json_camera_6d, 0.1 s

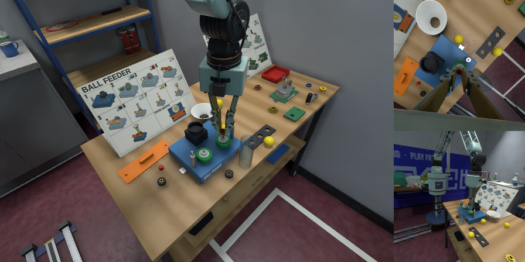R 90 -12 700, 8 71 70, 95 17 -28, 16. Base. Camera 626, -8 -71 -70
{"arm": {"position": [0.090, -0.012, 0.700], "rotation": [0.314, -0.685, 0.658, 0.946, 0.167, -0.278], "gripper": 0.016}, "base": [0.000, 0.000, 0.000]}

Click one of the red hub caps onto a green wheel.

{"arm": {"position": [0.089, -0.008, 0.703], "rotation": [0.314, -0.685, 0.657, 0.946, 0.164, -0.280], "gripper": 0.009}, "base": [0.000, 0.000, 0.000]}
